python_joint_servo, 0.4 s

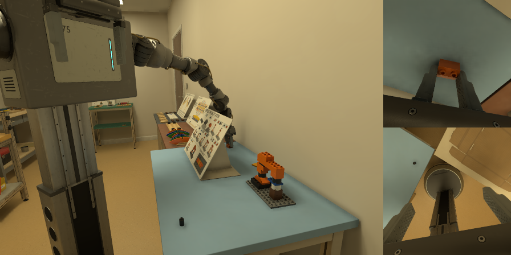R joints 141 21 -109 131 -58 36 -158, 363 -132 487, 0 0 -100, 0 -100 0, 110. L joints 48 79 -116 59 -17 11 -32, 252 803 22, 10 18 -98, -86 50 0, 31. Torso joints 927. Camera 739 -378 439, -53 81 -23, 84 54 -3
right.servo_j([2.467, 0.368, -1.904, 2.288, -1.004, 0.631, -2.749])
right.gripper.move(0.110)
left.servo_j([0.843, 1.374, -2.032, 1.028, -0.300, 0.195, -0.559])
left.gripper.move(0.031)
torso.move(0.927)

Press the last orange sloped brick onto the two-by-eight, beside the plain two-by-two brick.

right.servo_j([2.466, 0.368, -1.905, 2.286, -1.005, 0.631, -2.752])
left.servo_j([1.045, 1.502, -1.941, 1.263, -0.557, 0.041, -0.688])
left.gripper.move(0.020)
